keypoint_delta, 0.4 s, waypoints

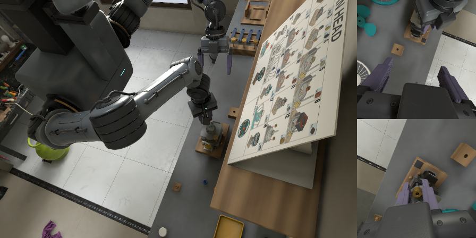R -57 801 456, 0 100 0, 95 0 32, 25. L -1 689 596, -10 86 -49, -98 0 20, 94. Base. Camera 907, -18 85 49, 98 20 0

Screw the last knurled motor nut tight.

R494499494528501471473501527 L500500500 B500500500
